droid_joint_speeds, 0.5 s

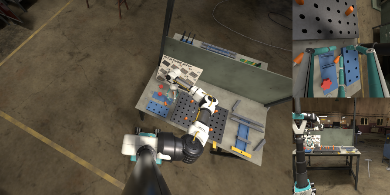R joints 62 35 -83 85 90 -106 -77, 447 -222 934, -56 -11 -82, -55 79 27, 39, tips 0 -26 200, 23 13 199, -22 13 200. Torso joints 540. Base. Camera 32 -4 2038, 36 4 -93, 11 -99 0

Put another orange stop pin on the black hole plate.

[0.04, -0.45, -0.26, -0.67, 0.09, 0.08, -0.32, 0.77, 0.000, 0.000, 0.000, 0.000, 0.000, 0.000, 0.000, 0.000, 0.000, 0.000, 0.000, 0.000, 0.000]
